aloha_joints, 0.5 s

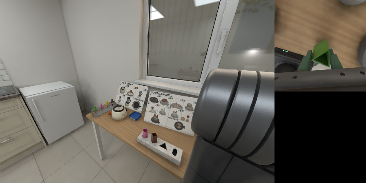R joints 8 7 115 0 58 -35, 330 -106 73, 0 0 -100, 44 -90 0, 40. Torso joints 255. Base. Camera -94 54 595, 76 54 -37, 58 -81 0
[0.146, 0.120, 2.004, 0.001, 1.015, -0.603, 0.36, 0.255, 0.000, 0.000, 0.000]

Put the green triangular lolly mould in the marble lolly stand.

[0.103, -0.021, 1.835, 0.000, 1.322, -0.568, 0.00, 0.255, 0.000, 0.000, 0.000]
